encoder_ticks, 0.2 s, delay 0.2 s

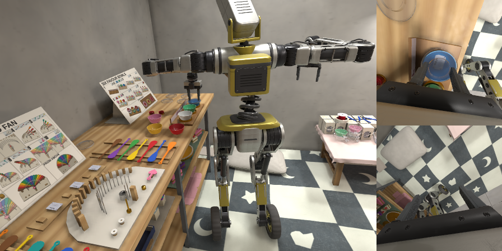R joints 96 105 -90 128 -88 95 -120, 264 -421 166, 1 0 -100, -60 -80 0, 95. L joints 76 69 -91 124 -102 81 40, 347 268 69, 1 0 -100, -27 -96 0, 53. Torso joints 380. Base. Camera -1094 213 552, 90 7 -43, 3 -100 -9
3139,3240,1022,3506,1046,3131,685,95,2917,2834,1013,3458,888,2972,2502,53,380,0,0,2048

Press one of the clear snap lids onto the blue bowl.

3140,3240,1024,3506,1048,3133,685,95,2923,2838,1021,3463,900,2982,2501,45,379,0,0,2048
